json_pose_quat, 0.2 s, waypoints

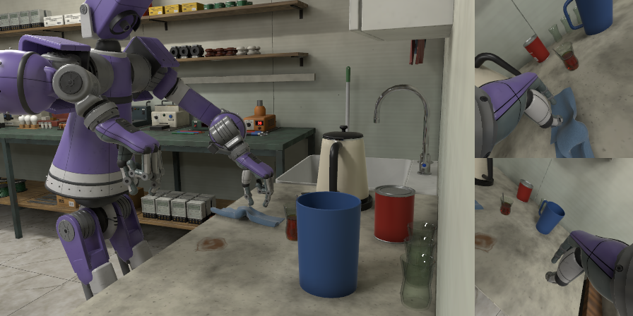R 389 -371 205, 0 0 -100, 98 20 0, 11, tips 15 28 124, 15 65 125, 7 43 74, -10 40 66. L 440 74 53, 0 0 -100, -100 0 0, 15, tips 15 -25 125, 15 -67 126, 6 -44 74, -10 -40 66. Camera 888 -1010 415, -42 89 -20, 91 42 -4
{"right": {"position": [0.389, -0.371, 0.205], "rotation": [0.000, 0.631, 0.776, 0.001], "gripper": 0.011, "thumb": [0.015, 0.028, 0.124], "index": [0.015, 0.065, 0.125], "middle": [0.007, 0.043, 0.074], "ring": [-0.010, 0.040, 0.066]}, "left": {"position": [0.440, 0.074, 0.053], "rotation": [0.001, 0.707, -0.707, 0.000], "gripper": 0.015, "thumb": [0.015, -0.025, 0.125], "index": [0.015, -0.067, 0.126], "middle": [0.006, -0.044, 0.074], "ring": [-0.010, -0.040, 0.066]}}

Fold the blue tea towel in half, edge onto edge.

{"right": {"index": [0.014, 0.066, 0.125], "middle": [0.006, 0.043, 0.074], "ring": [-0.010, 0.041, 0.066]}, "left": {"position": [0.466, 0.073, 0.044], "rotation": [0.000, 0.676, -0.737, -0.001], "gripper": 0.003, "thumb": [0.015, -0.033, 0.124], "index": [0.015, -0.058, 0.125], "ring": [-0.010, -0.040, 0.065]}}
